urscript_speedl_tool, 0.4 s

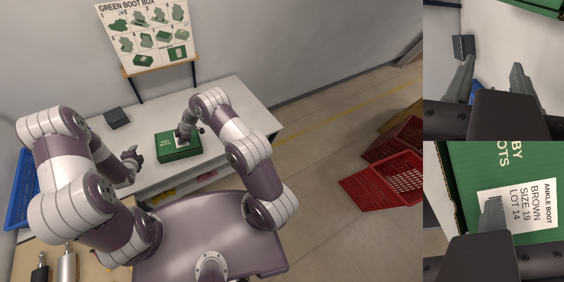R -175 737 464, -36 93 -1, -28 -10 95, 0. L -364 659 355, -23 58 78, 17 81 -56, 50. Base. Head -11 57. Camera 838, 0 84 54, 100 0 0

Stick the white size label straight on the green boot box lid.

speedl(in_tool([-0.008, -0.016, 0.025, 0.00, 0.00, 0.00]), a=5) # right
rq_move(255) # right
speedl(in_tool([-0.001, 0.000, -0.002, 0.00, 0.00, 0.00]), a=5) # left
rq_move(118) # left
set_base([0.000, 0.000, 0.000])
set_head([0.00, 0.00])
